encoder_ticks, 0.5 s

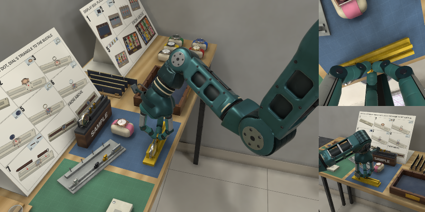R joints 28 9 97 37 -90 116, 441 -113 48, 0 0 -100, -74 -67 0, 3, tips 0 -10 152, 8 5 152, -9 5 152. Torso joints 779. Base. Camera 166 464 665, 33 -71 -63, -91 -43 0
2362,2148,3150,2471,1028,3362,3,0,-10,152,8,5,152,-9,5,152,779,0,0,2048

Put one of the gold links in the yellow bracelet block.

2353,2140,3153,2469,1037,3366,0,0,-7,151,7,4,151,-5,1,150,779,0,0,2048
